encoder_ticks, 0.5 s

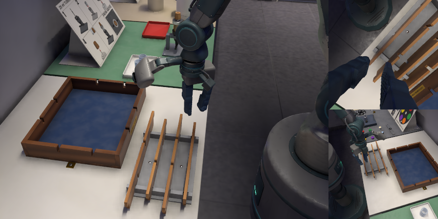R joints 14 20 134 -2 27 43, 396 -94 994, -1 -1 -100, 82 57 -1, 26. Torso joints 266. Camera 242 648 1597, 23 -74 -63, -95 -31 1
2208,2272,3571,2031,2352,2535,26,266

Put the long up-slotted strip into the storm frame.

2038,2363,3557,2047,2272,2967,26,266
